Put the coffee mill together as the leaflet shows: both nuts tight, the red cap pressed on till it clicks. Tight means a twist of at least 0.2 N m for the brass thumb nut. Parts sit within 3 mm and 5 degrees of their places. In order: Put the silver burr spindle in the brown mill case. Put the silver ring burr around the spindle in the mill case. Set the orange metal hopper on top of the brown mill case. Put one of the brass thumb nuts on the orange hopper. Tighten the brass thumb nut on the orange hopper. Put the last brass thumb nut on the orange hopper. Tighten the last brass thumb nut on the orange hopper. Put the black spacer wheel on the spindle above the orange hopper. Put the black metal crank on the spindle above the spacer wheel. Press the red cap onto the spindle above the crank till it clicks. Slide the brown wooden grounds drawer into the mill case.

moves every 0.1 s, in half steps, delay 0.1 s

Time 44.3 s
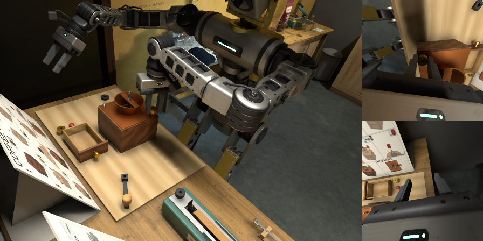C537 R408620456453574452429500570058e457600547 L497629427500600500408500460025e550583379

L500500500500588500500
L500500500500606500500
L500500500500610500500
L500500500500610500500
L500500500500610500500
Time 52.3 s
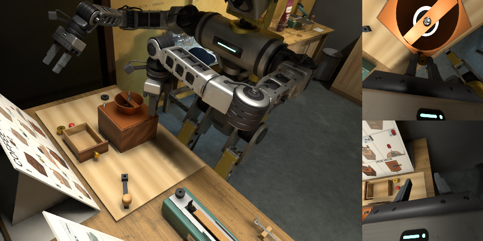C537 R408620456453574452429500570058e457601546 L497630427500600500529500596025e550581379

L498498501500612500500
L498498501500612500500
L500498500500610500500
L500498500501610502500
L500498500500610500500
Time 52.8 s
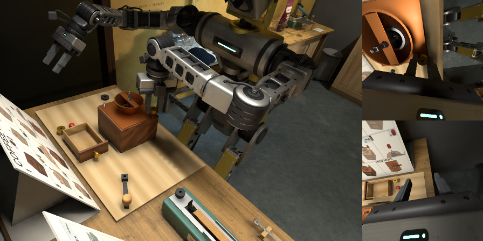C537 R408620456453574452429500570058e457601546 L497630427500600500597500525025e550581379

L500498500500610500500
L500498500500610500500
L500498500500610500500
L500498500500610500500
L500498500500610500500
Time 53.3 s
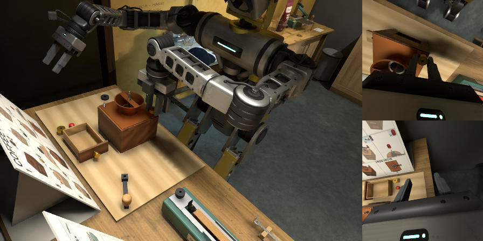C537 R408620456453574452429500570058e457601546 L497630427500600500572500430025e550581379

L500498500500610500500
L500498500500610500500
L500498500500610500500
L500498500500610500500
L500498500500604500500
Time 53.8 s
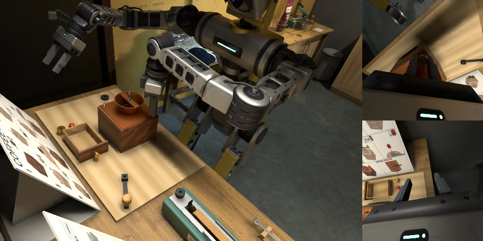C537 R408620456453574452429500570058e457601546 L497630427500600500478500402025e550581379

L500498500500566500500
L500498500500524500500
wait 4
L500496500
hold
hold
L500496500500496500515
L500496500500486500506
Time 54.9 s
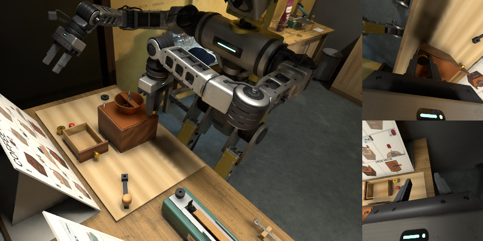C537 R408620456453574452429500570058e457601546 L497630427500600500442500418025e550581379

L500496500500450500500
L500500500500412500500
L500502500500394500500
L502502499500390500500
L502500499502390499500
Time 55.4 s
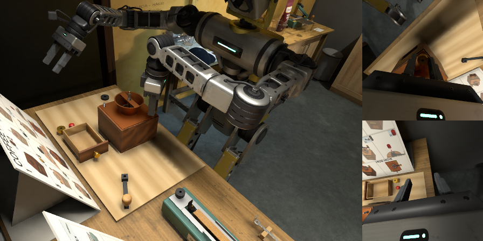C537 R408620456453574452429500570058e457601546 L497629427500600500494500400031e550581379

L500500500502390499500
L500500500500390500500
L501500502500390500500
L500500500500390500500
L500500500500388500500e497508503
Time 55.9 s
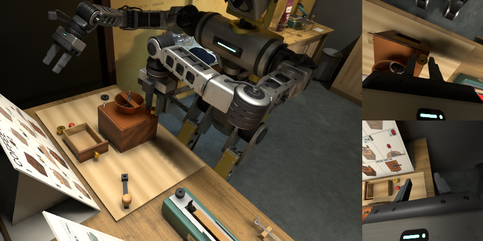C537 R408620456453574452429500570058e457601546 L497629427500600500582500443031e550581379

L500500500500388500500
L500500500500390500500
L500500500500390500500
L500500500500390500500
L500500500500390500500
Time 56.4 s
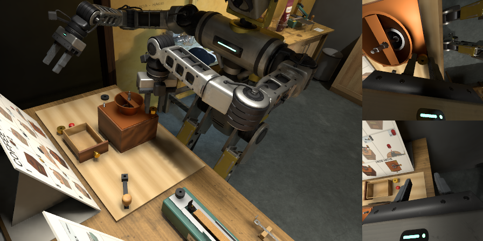C537 R408620456453574452429500570058e457600547 L497629427500600500591500541031e550582379

L500500500500390500500
L498500501500390500500
L498500501500390500500
L500500500500390500500
L502500499500390500500
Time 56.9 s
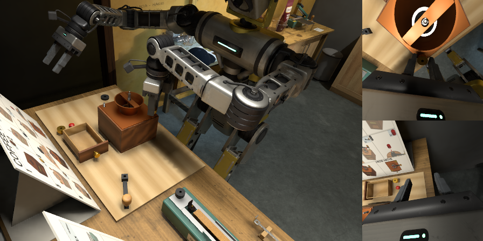C537 R408620456453574452429500570058e457600547 L497629427500600500513500599031e550582379

L500500500500390500500
L500500500500390500500
L500500500500390500500
L500500500500390500500
L500500500500390500500
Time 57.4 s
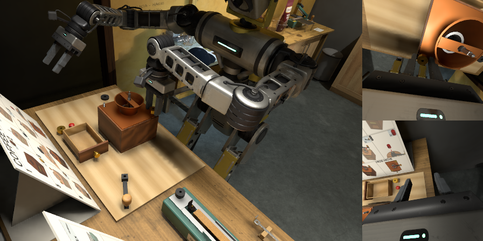C537 R408620456453574452429500570058e457600547 L497629427500600500422500563031e550582379

L500500500500390500500
L500500500500390500500
L500500500500398500500
L500500500500434500500
hold
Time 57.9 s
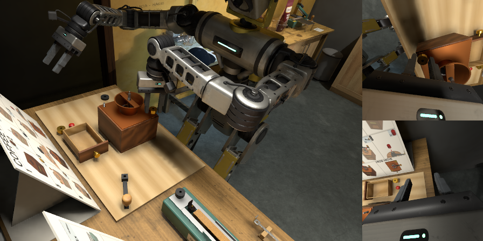C537 R408620456453574452429500570058e457600547 L497629427500600500405500468031e550582379

hold
hold
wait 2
L500502500
hold
hold
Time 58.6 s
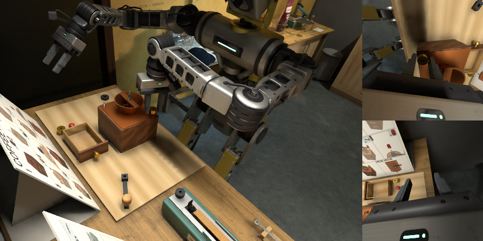C537 R408620456453574452429500570058e457600547 L497629427500600500409500458031e550582379

hold
L500500500500504500469
L500500500500514500500
L500500500500550500500
L500500500500588500500
L500500500500606500500
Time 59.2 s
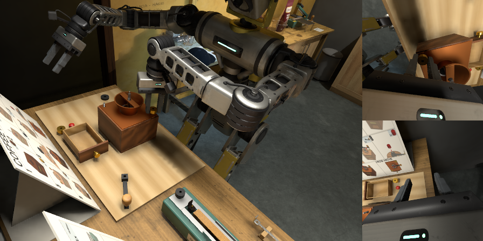C537 R408620456453574452429500570058e457600547 L497629427500600500401500483025e550582379

L500500500500610500500
L500500500500610500500
L500500500500610500500
L500500500500610500500
L500500500500610500500
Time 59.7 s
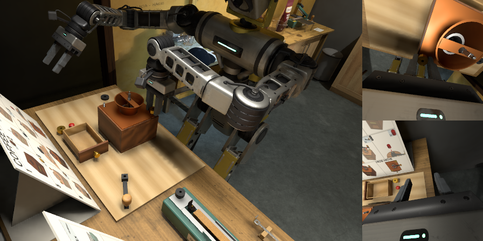C537 R408620456453574452429500570058e457600547 L497630427500600500434500575025e550582379

L500500500500610500500
L500498500500610500500
L500498500500610500500
L500498500500610500500
L500498500500610500500
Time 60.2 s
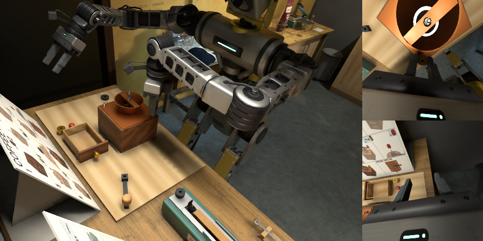C537 R408620456453574452429500570058e457600547 L497630427500600500529500596025e550582379

L500498500500610500500
L500498500501612502500
L500498500501612502500
L500498500500610500500
L500498500500610500500
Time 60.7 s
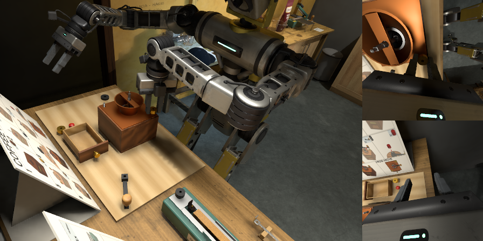C537 R408620456453574452429500570058e457600547 L497630427500600500597500525025e550581379

L500498500500610500500
L500498500500610500500
L500498500501610502500
L500498500501610502500
L500498500500610500500
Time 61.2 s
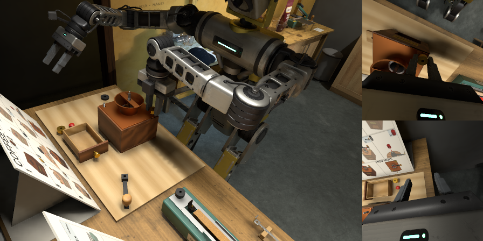C537 R408620456453574452429500570058e457600547 L497630427500600500572500431025e550581379

L500498500500610500500
L500498500500610500500
L500498500500610500500
L500498500500610500500
L500498500500604500500
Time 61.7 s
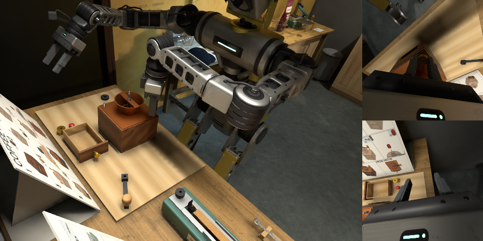C537 R408620456453574452429500570058e457600547 L497630427501600500479500402025e550581379

L500498500500566500500
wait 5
L500496500
hold
hold
L500496500500496500515
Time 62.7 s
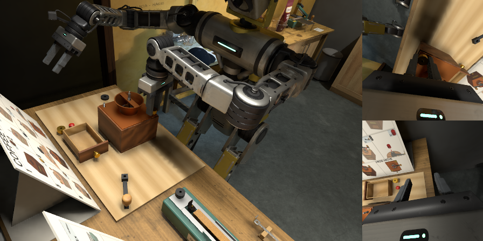C537 R408620456453574452429500570058e457600547 L497630427501600500443500418025e550581379

L500496500500486500505
L502498499500450500500
L500500500500412500500
L500502500500394500500
L500502500500390500500
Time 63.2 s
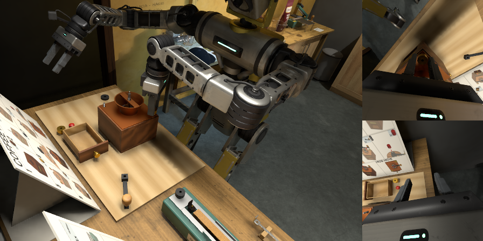C537 R408620456453574452429500570058e457600547 L497629427500600500485500401030e550581379

L500500500500390500500
L500500500500390500500
L500500500500390500500
L500500500500390500500
L500500500500390500500
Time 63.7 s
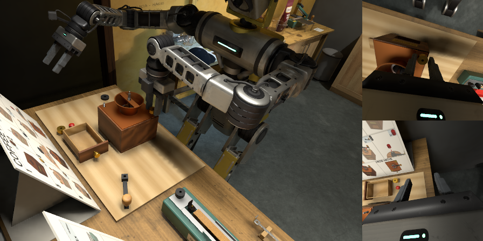C537 R408620456453574452429500570058e457600547 L497629427500600500576500436030e550581379

L500500500500390500500
L500500500500390500500
L500500500500390500500
L500500500500390500500
L500500500500390500500e500506500
